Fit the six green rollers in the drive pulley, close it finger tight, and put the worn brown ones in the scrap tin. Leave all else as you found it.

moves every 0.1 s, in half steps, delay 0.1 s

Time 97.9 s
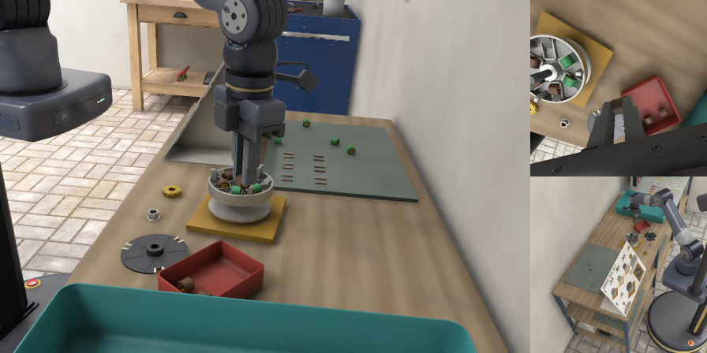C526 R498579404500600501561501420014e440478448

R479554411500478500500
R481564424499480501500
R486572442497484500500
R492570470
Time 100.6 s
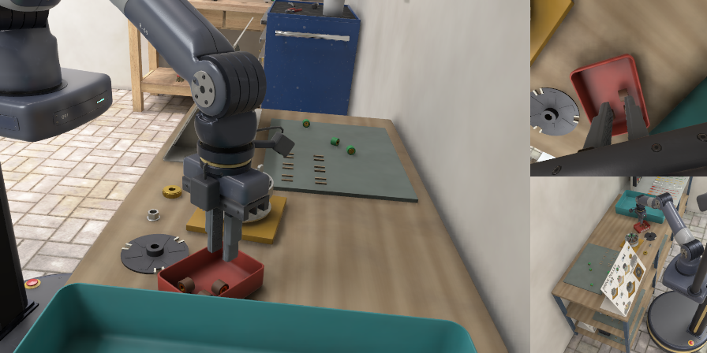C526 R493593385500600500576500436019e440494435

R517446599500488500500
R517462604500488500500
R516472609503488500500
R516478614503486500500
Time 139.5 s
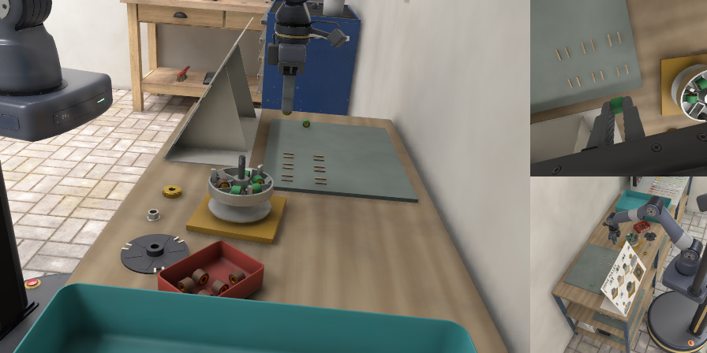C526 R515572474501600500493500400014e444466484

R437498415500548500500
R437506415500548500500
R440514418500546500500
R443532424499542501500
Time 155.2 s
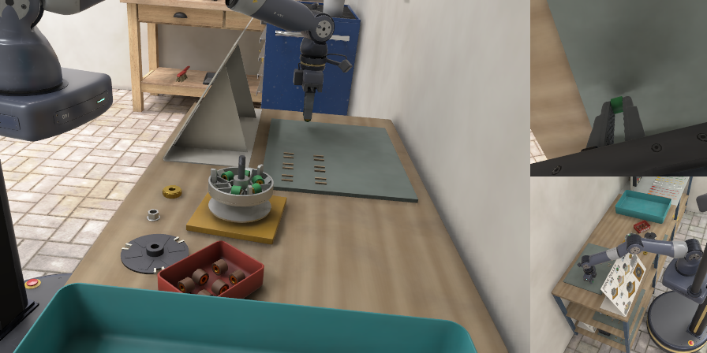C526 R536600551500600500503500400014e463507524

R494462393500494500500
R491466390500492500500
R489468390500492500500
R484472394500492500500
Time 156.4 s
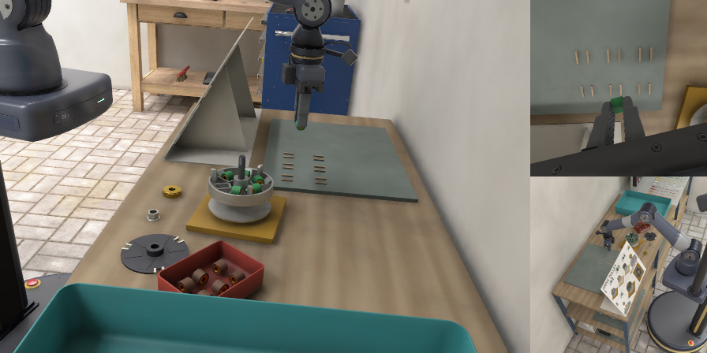C526 R523583483500600501519501402014e453476487

R446482402499492499500
R441484405500494500500
R437486404499494501500
R434486407499492501500
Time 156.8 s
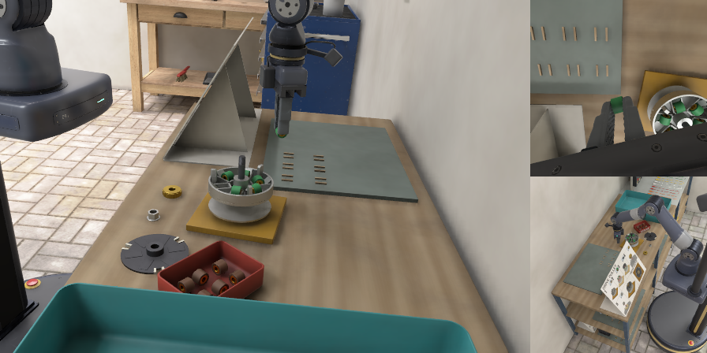C526 R512579462501600501525501403014e446470477

R431486410500492500500
R428488413500494500500
R429490418500494500500
R440492435499494501500
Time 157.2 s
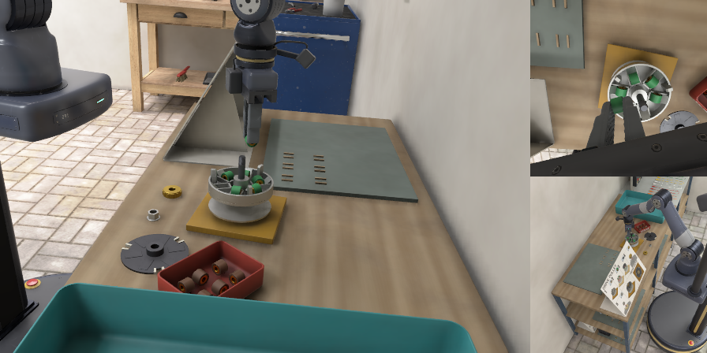C526 R500577445501600501530501404014e438464468

R459496459499496501500
R478498479
R491500495
hold
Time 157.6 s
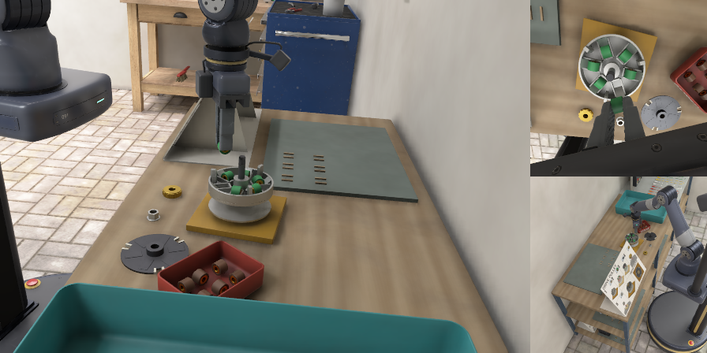C526 R489576432500600501533500406014e433462463

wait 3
R499500501
hold
R499500501
hold
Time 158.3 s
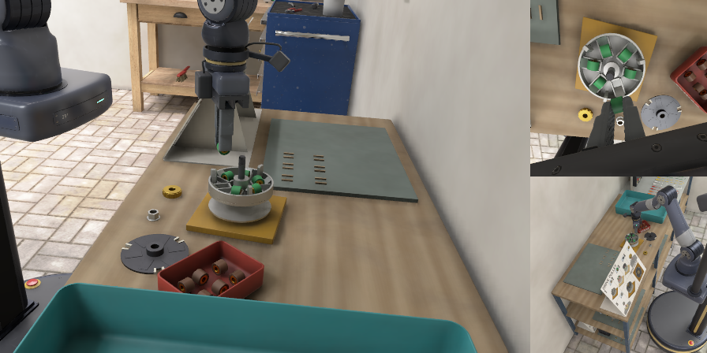C526 R489576432500600500533500406014e433462463

hold
R500516500
R500538500
R500554500
R499558501
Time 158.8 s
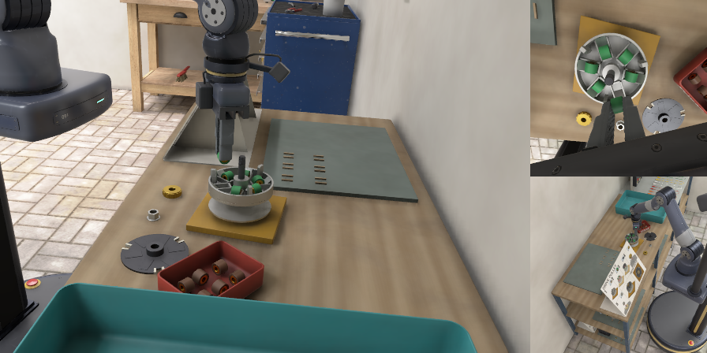C526 R489582432500600500533500406014e435464462

R499548501
R500530500
R500516500
R500510500
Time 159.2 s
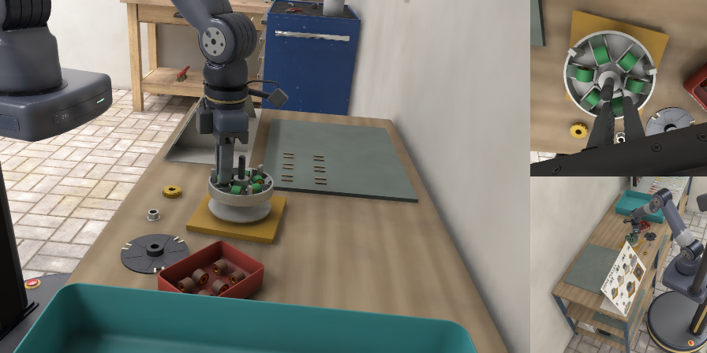C526 R489591432500600500533500406014e439469460

R497506503
R496504504
R495504509
hold
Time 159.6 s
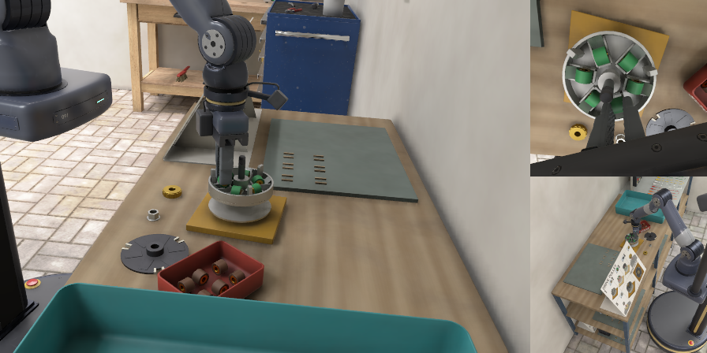C526 R489592433501600500533499406014e440470460

R496506504
R497506500
R497506500
R497504500
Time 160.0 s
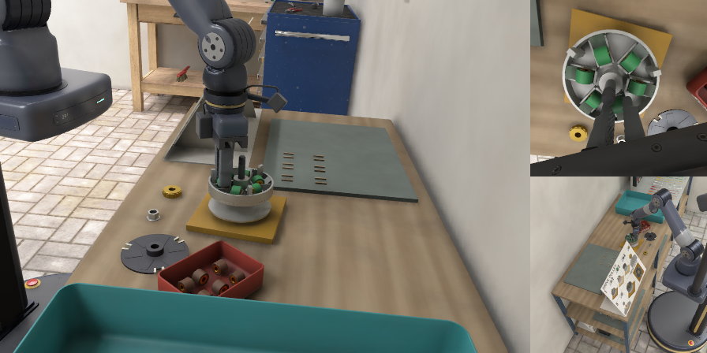C526 R489593433500600500533500406014e440470460

R497502500
hold
hold
hold
R497498500500500500514
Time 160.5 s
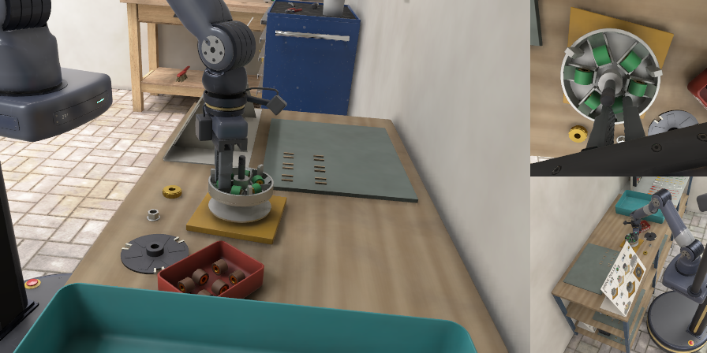C526 R489594433500600500533500406014e441471459

R497498500500500500505
hold
hold
R499488501
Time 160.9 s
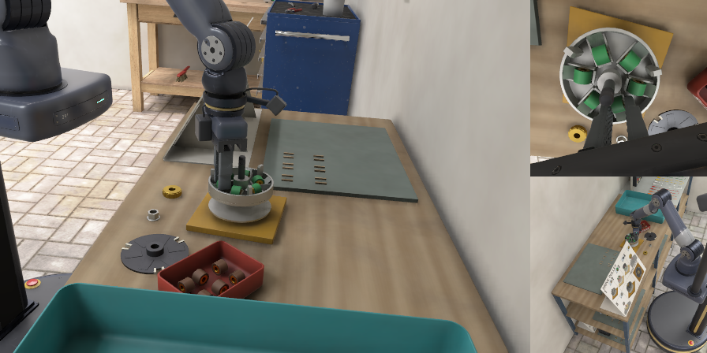C526 R489594433500600500533500406019e441471459

R499472501
R499452501
R496438499
R487442488500512500500
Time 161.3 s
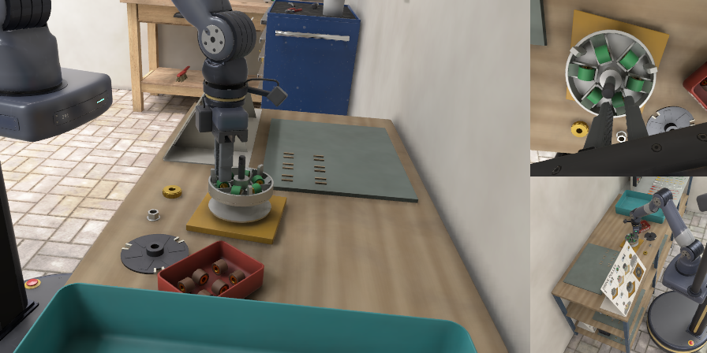C526 R489589433500600500533500406019e438468461

R474466470500532500500
R458494452500550500525
R449518438500562500500
R444534431500570500500
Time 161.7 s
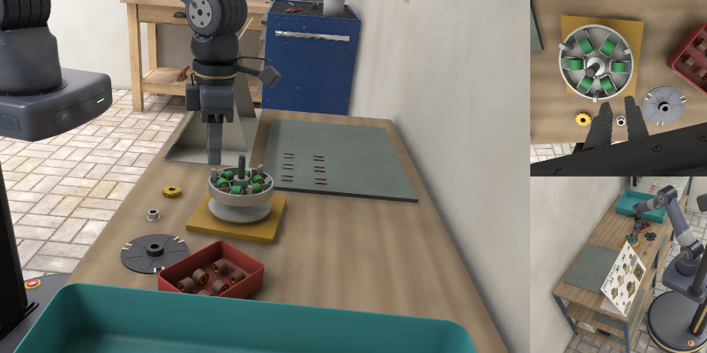C526 R484581427500600500512500401020e432464460

R442542431500572500500
R444542434500568500500
R447542436500566500500
R458536446500554500500
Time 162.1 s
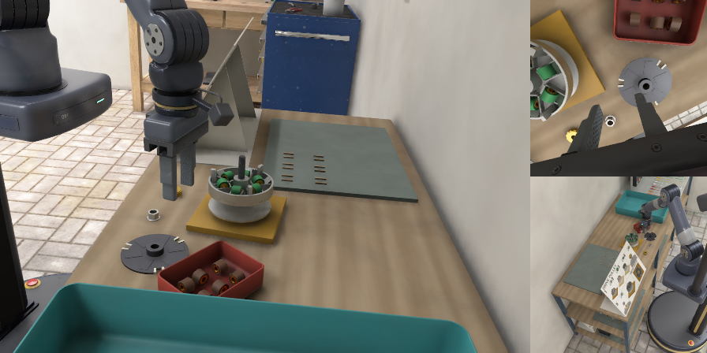C526 R472590412500600501461501408044e430468449

R468526464500536500500
R481514482497520500500
hold
R497500500
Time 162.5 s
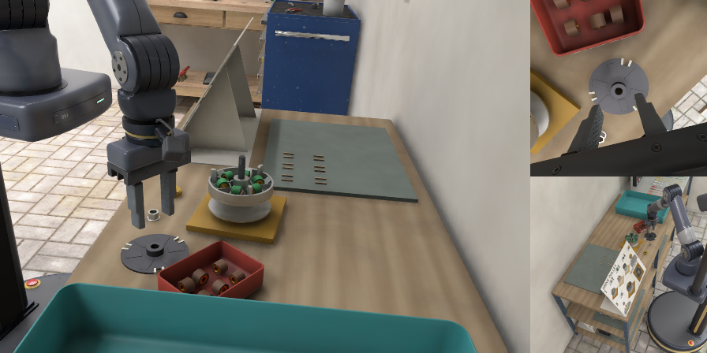C526 R465596403501600500435501424044e428472442

R499498501500500500500
hold
R500510500
R500532500
R501550501
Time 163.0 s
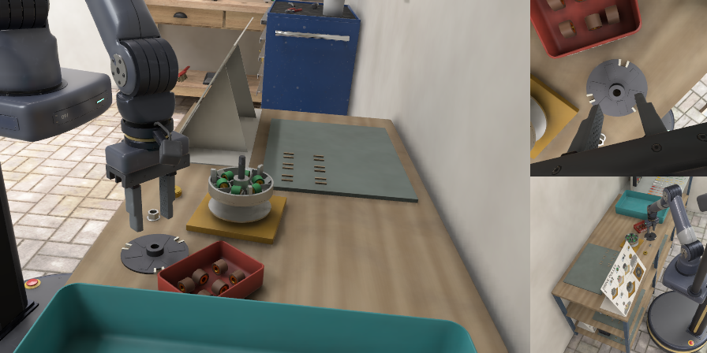C526 R465597403500600500435500424044e428472442

R502556504
R502548504
R499530501
R499516501
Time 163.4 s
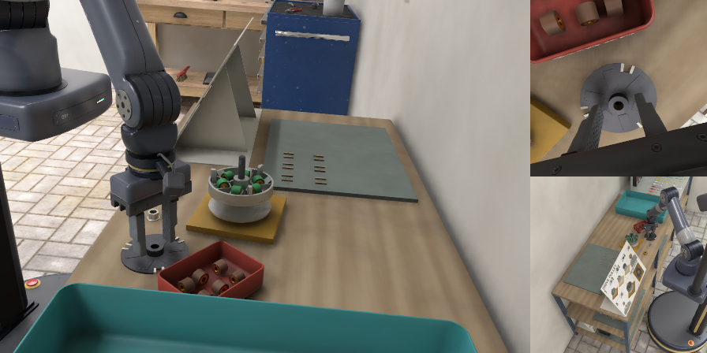C526 R465609404500600500435500424044e432479438

hold
hold
R497498500500500500460
R497498500500500500460
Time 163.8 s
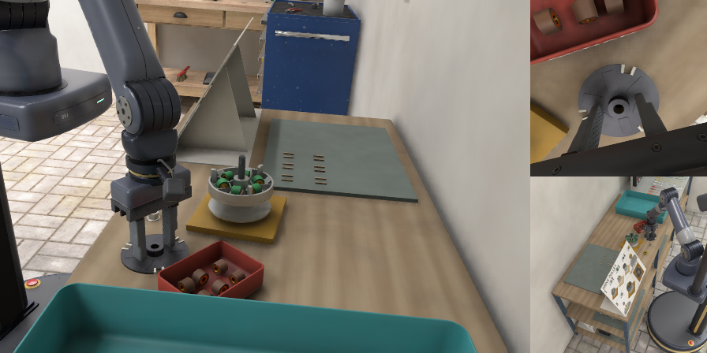C526 R465610404500600500435500424044e433481438

R499498501500500500461
hold
hold
hold
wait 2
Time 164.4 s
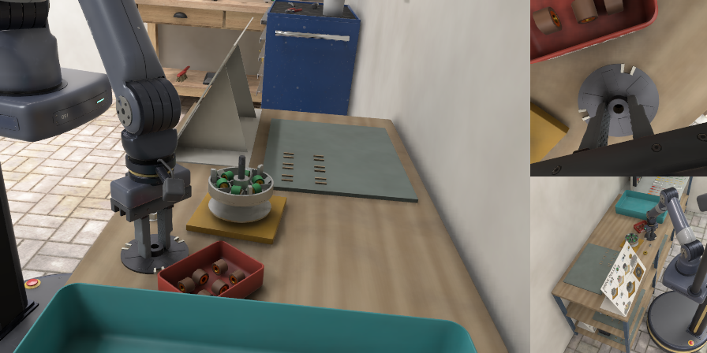C526 R465610404500600500435500424026e433481438

R500482500
R503460503
R513436515
R523420531
R536416543
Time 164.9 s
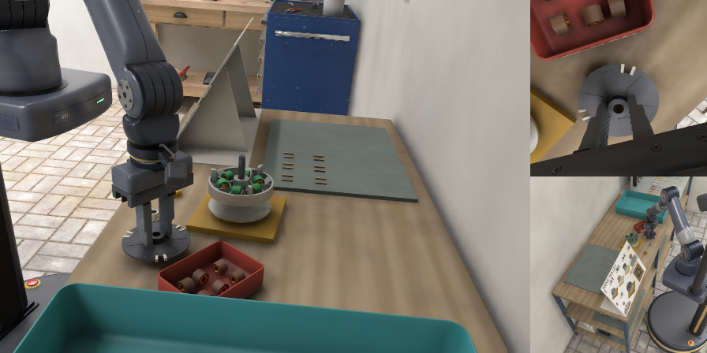C526 R467603405500600500435500424026e431476441

R547420550
R552430552
R552436555
R557444562
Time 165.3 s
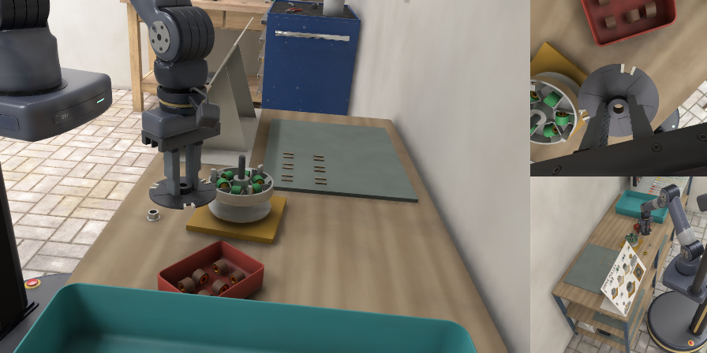C526 R475587414500600500435500424026e431466452

R563452568
R564466566
R562478562
R544498544
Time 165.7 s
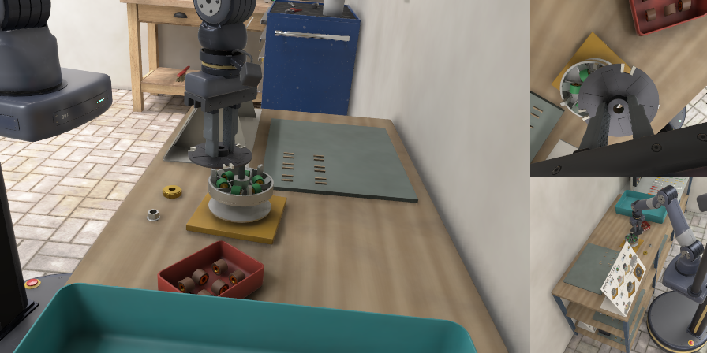C526 R490576429500600500435500424026e433463462

R523514525
R507514510
hold
hold
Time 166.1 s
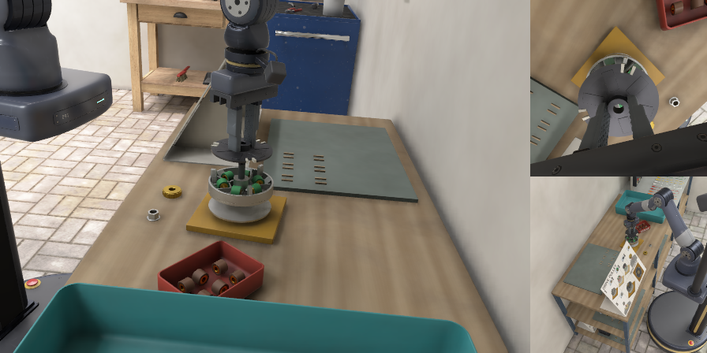C526 R496577436500600500435500424026e437465465

hold
hold
R499504499
R497510500
R499512501
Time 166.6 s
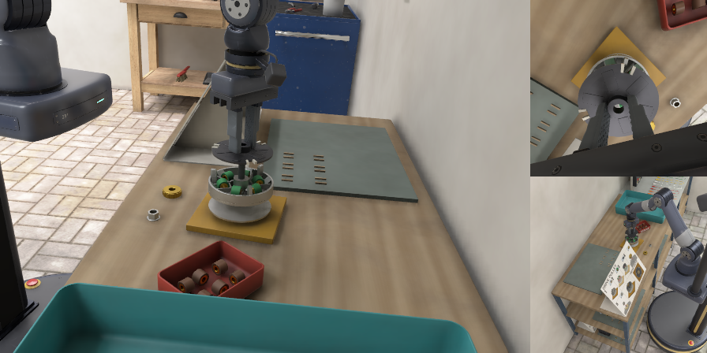C526 R496578435500600500435500424026e438466464

R499508501
R499506501
R497506500
R497508500
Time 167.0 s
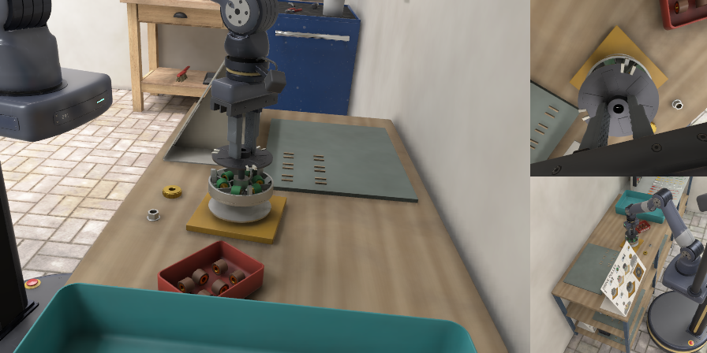C526 R496581436500600500435500424026e439467464

R497508500
R497512500
R499516501
R499518501
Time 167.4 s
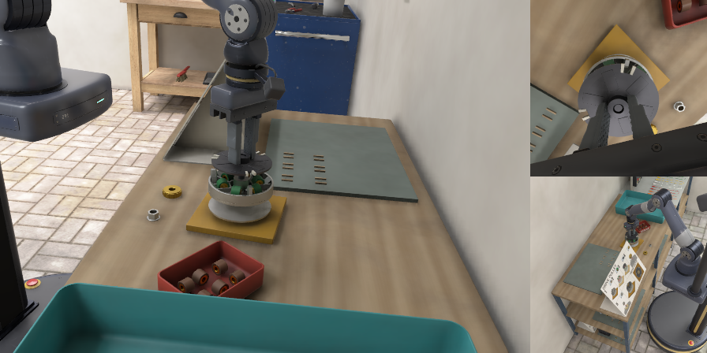C526 R496584436500600500435500424026e440468463

R499518501
R497514500
R497510500
R499508499
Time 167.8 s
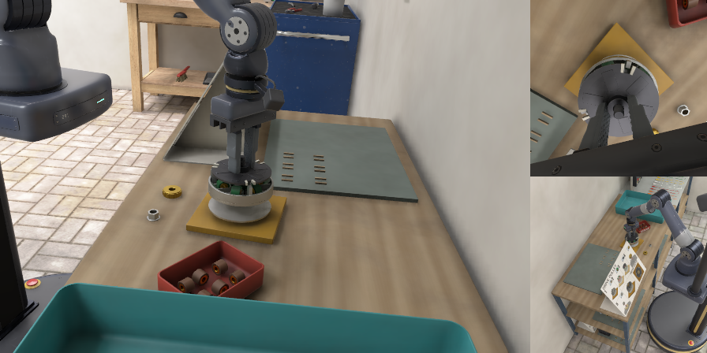C526 R496588436500600500435500424026e441470463

R499508499
R499508499
R497508500
hold
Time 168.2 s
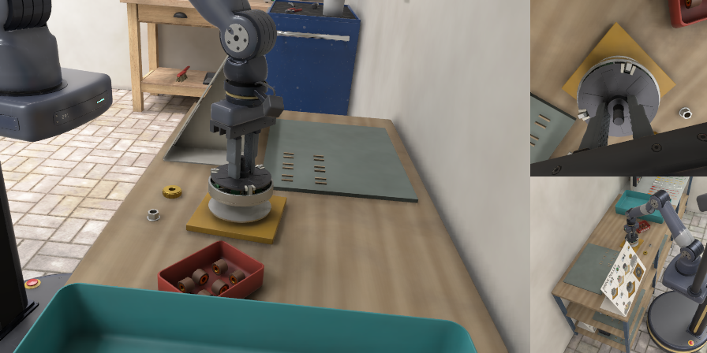C526 R497590435500600500435500424026e443472462

hold
R499500501500500500518
hold
hold
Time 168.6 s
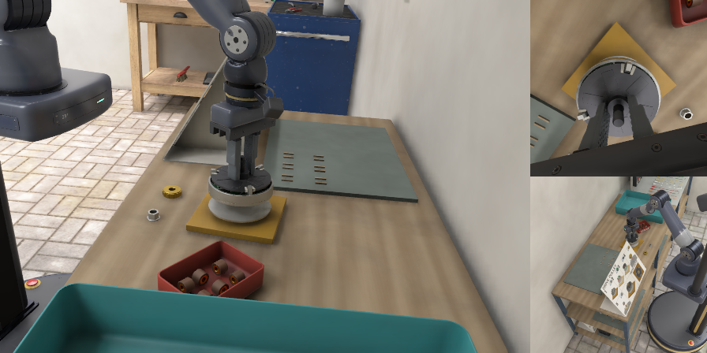C526 R496590436500600500435500424026e443472462

hold
R497496500
R497480500
R497458500
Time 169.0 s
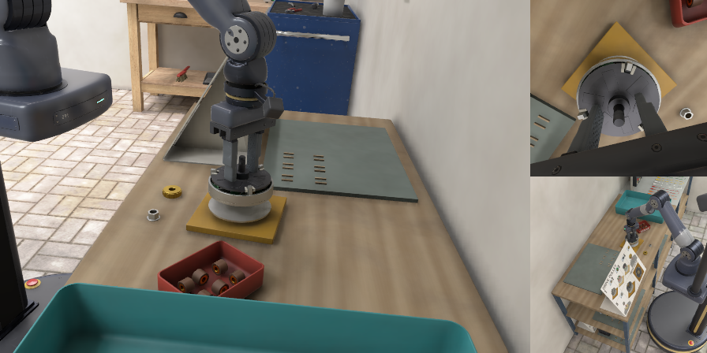C526 R496590436500600500435500424044e443472462

R497430500
R493414504
R481434512
R462472519500500500506
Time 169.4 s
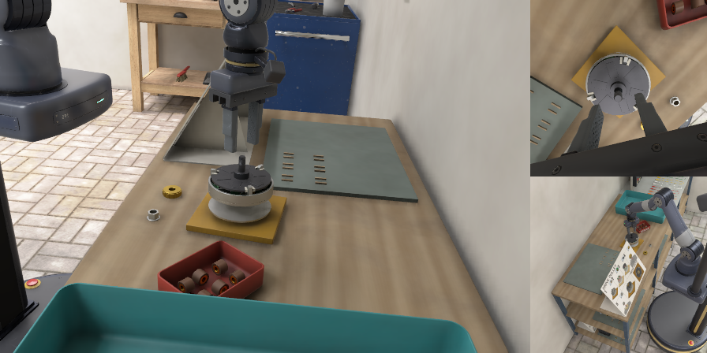C526 R496575436501600500435500424044e437465465

R441514530
R425542539
R419556542
R422558542
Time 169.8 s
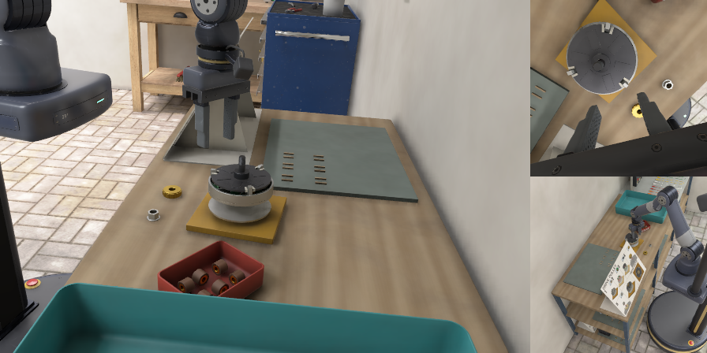C526 R485578442500600500435500424050e431459468

R423560537
R423562535
R440550526
R461534518
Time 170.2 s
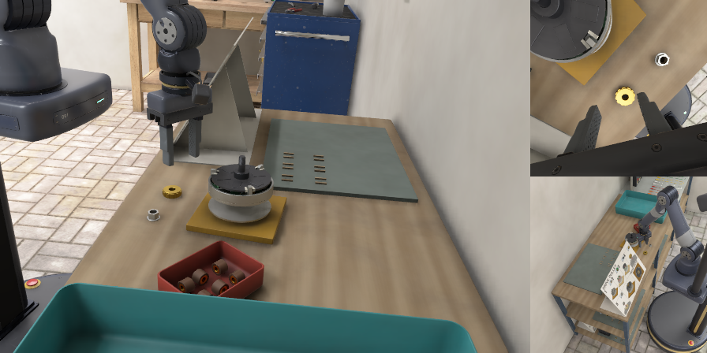C526 R466593451500600500435500424050e431459468

R479516510
hold
hold
hold
R499522499
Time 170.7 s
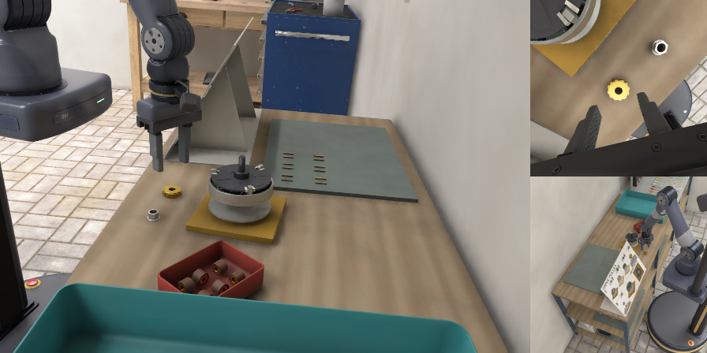C526 R463596453500600500435500424050e432460468

R499544499
R500556500
R499556501
R499542501
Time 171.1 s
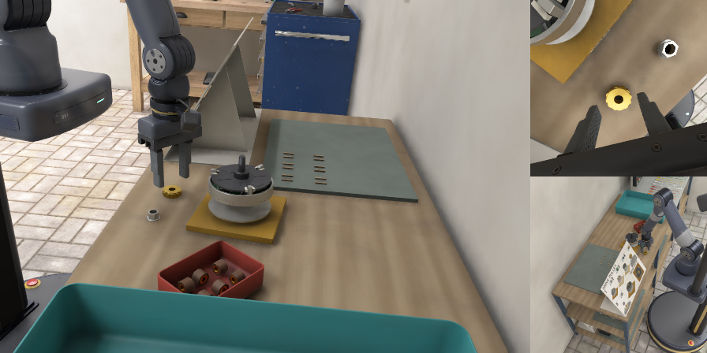C526 R463606453500600500435500424050e438466465

R497526500
hold
hold
R500498500
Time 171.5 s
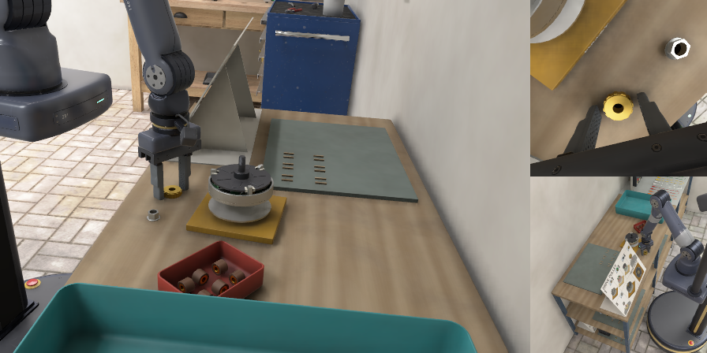C526 R463611453500600500435500424050e442471463

R500500500500500500460
R500500500500500500460
R497498500500500500460
R497498500500500500462
hold
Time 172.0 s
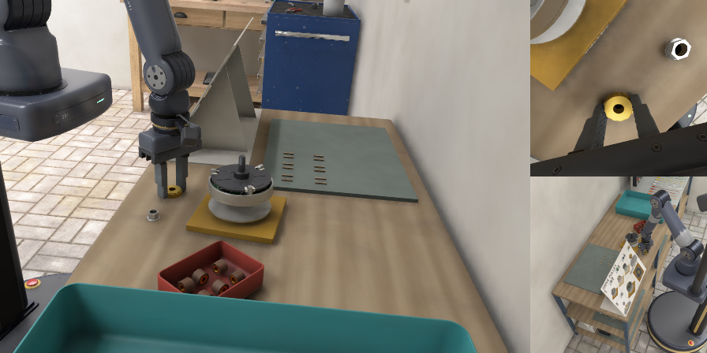C526 R463611453500600500435500424034e442471463

hold
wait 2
R501480499
R506458497
R522436488
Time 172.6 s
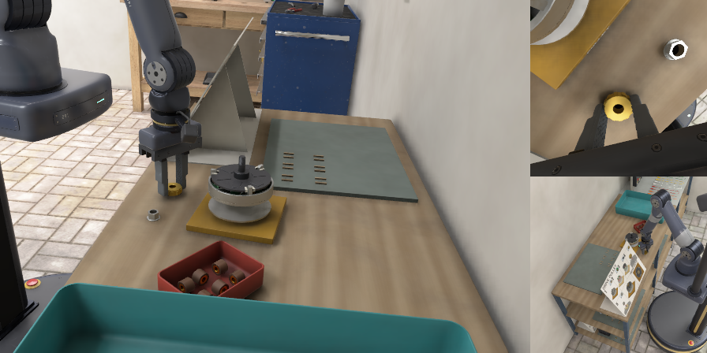C526 R463608453500600500435500424033e441470463

R539422476
R553420467
R561424464
R568434463
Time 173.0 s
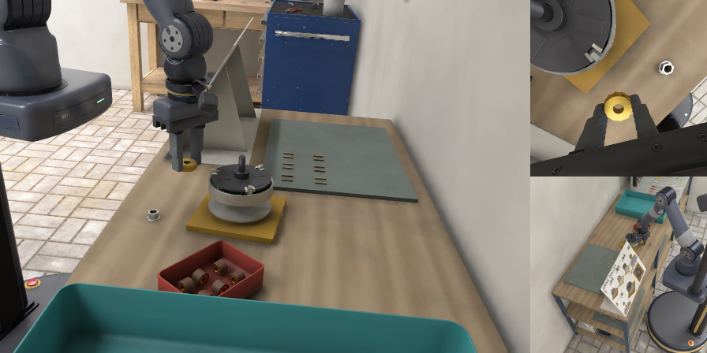C526 R473592447500600500435500424033e434462467

R571440463
R575446461
R573452461
R559470467
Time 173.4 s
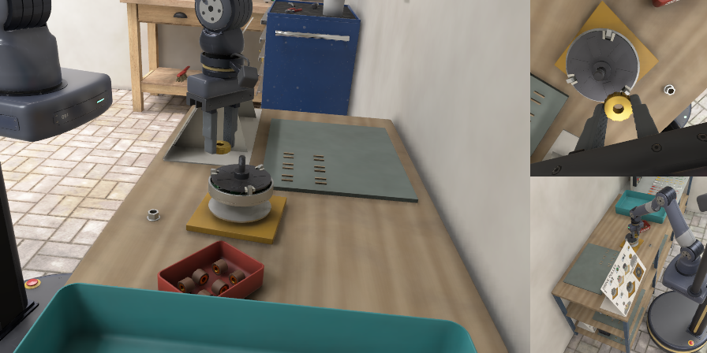C526 R489579439500600500435500424033e434462466

R539490479
R518500492
R504498498
hold
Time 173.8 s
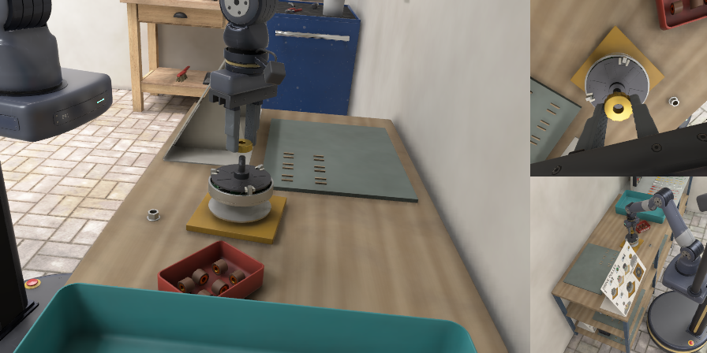C526 R496577435500600500435500424033e437465465

hold
R499508501
R500516503
R500516503
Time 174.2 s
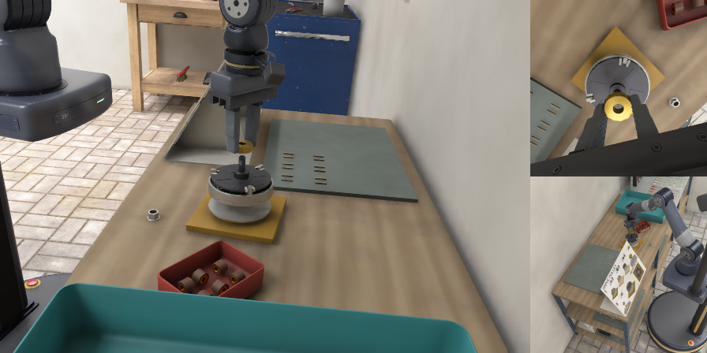C526 R496578435500600500435500424033e437465464

R499510501
R497508500
R497506500
R499508501
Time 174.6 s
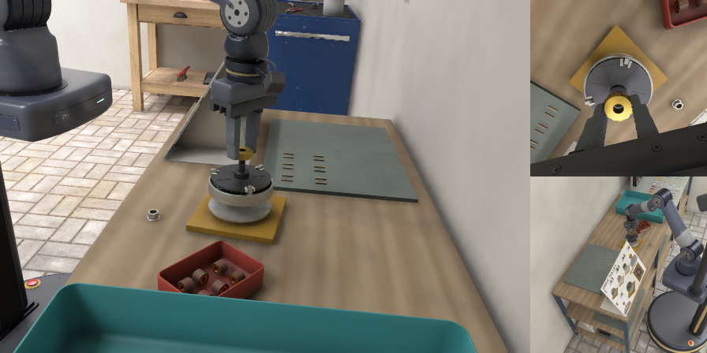C526 R496581436500600500435500424033e439467464

R499512501
R500516500
R499518499
R497516500
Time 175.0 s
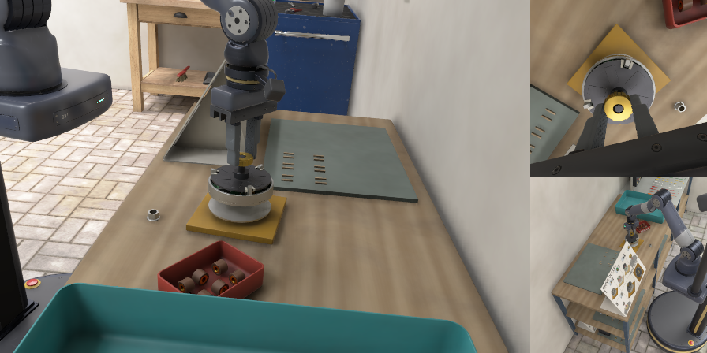C526 R497584436500600500435500424033e440468463

R497512500
R497508500
R499506499
R499504499
